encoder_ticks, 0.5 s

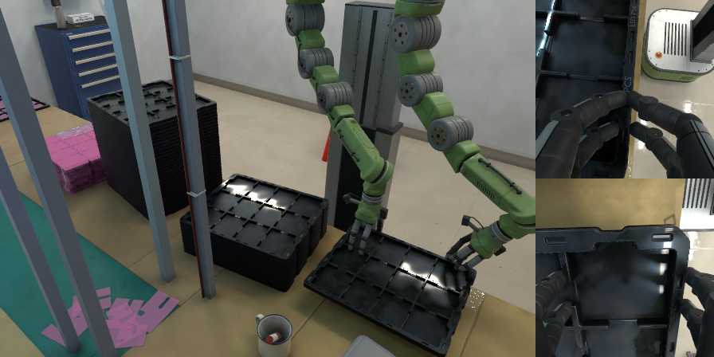R joints -57 39 14 20 154 87 30, 380 259 80, 0 -1 -100, -100 -2 0, 115, tips 18 -66 148, 18 65 148, -18 65 147, -18 -65 148. L joints 63 22 25 30 63 -129 -12, 321 516 90, 5 -51 -86, -100 -8 0, 0, tips 18 8 146, 18 -6 146, -18 -13 146, -18 13 147. Torso joints 821. Camera 1340 605 909, -67 -52 -53, -61 79 -1
1402,2497,2202,2278,3804,3041,2394,115,18,-66,148,18,65,148,-18,65,147,-18,-65,148,2763,2301,2327,2389,2763,578,1916,0,18,8,146,18,-6,146,-18,-13,146,-18,13,147,821

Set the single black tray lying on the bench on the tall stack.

1401,2506,2196,2263,3810,3022,2402,100,18,-30,149,18,11,145,-18,11,145,-18,-11,145,2764,2308,2326,2372,2751,596,1901,0,18,6,145,18,-2,144,-18,-7,144,-18,7,145,829
